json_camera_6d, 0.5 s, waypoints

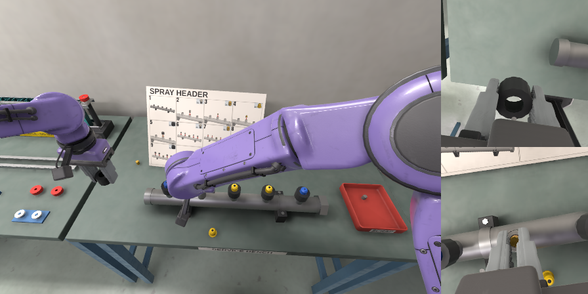R -58 112 588, 3 28 96, 100 5 -5, 11. L -313 79 542, 0 69 72, 100 6 -6, 37. Base. Head 5 46. Camera 628, 0 -69 -72
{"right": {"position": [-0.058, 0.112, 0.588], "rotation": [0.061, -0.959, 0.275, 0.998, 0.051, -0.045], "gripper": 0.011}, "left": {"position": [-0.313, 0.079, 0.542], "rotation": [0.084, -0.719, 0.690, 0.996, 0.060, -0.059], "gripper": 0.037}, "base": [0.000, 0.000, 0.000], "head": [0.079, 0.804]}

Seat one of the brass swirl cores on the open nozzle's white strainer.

{"right": {"position": [-0.058, 0.113, 0.589], "rotation": [0.061, -0.960, 0.275, 0.998, 0.050, -0.045], "gripper": 0.026}, "left": {"position": [-0.313, 0.079, 0.542], "rotation": [0.084, -0.719, 0.690, 0.996, 0.060, -0.059], "gripper": 0.027}, "base": [0.000, 0.000, 0.000], "head": [0.079, 0.804]}
